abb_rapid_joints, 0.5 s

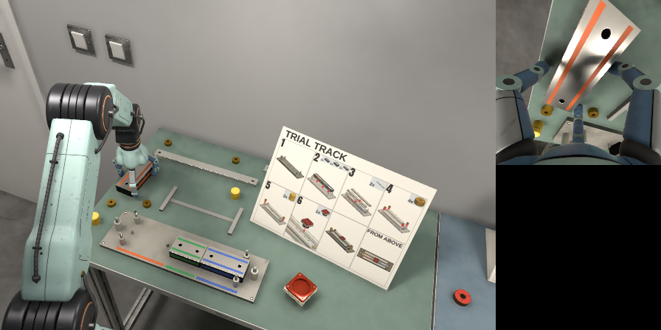R joints -20 48 85 -3 43 116, 537 201 21, 1 0 -100, -7 -100 0, 97, tips 0 -57 147, 49 29 146, -49 28 147. Torso joints 312. Base. Camera -196 -371 1011, 67 20 -71, 34 -94 6
MoveAbsJ [-20.1,47.6,84.9,-2.5,42.5,116.0], vmax, fine, tool0;
g_MoveTo 97.3;
Set_thumb [0.0,-57.1,146.8];
Set_index [48.7,28.5,146.4];
Set_middle [-48.9,28.3,146.6];
Set_torso [312.4];
Set_base [0.0,0.0,0.0];

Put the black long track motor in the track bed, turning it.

g_MoveTo 79.7;
Set_thumb [0.0,-47.6,146.8];
Set_index [41.2,23.7,146.4];
Set_middle [-40.6,23.9,146.5];
Set_base [0.0,-0.2,0.0];
